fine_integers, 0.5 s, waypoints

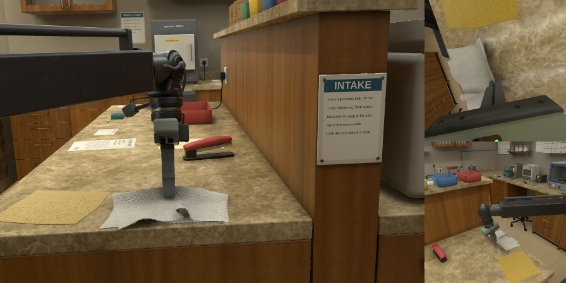R 486 713 923, -1 -27 -96, 0 96 -27, 2. Camera 523 -134 1207, 6 98 -21, 100 -7 -3
48621,71325,92256,22,-31068,4224,224

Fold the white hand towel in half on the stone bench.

48598,71739,92766,20,-31129,3937,43
